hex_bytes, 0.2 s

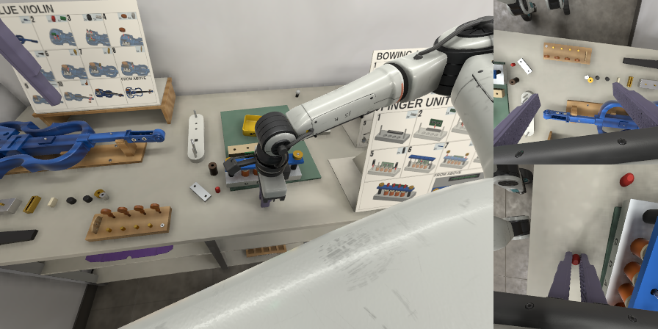R 50 494 245, 0 100 0, -13 0 99, 14. L -357 163 227, 0 100 0, -93 0 -37, 128. Base. Head -22 53. Camera 509, 0 80 60, 100 0 0

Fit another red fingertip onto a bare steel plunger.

800800800800800800EE6800800800800800800000800800800800800
